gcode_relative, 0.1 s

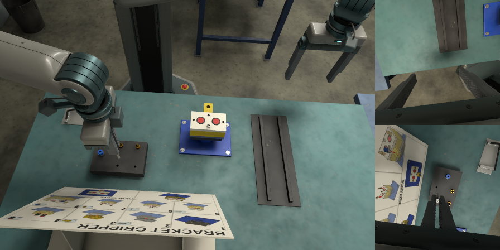R 611 -215 137, 0 0 -100, -96 27 0, 8. L 555 366 165, 0 0 -100, -34 -94 0, 112. Base. Camera 946 -146 756, -48 18 -86, 29 95 3

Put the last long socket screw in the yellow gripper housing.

T1 G91 G1 X-2.1 Y12.1 Z3.6 A-0.1 B-0.2 C4.0 S0.1
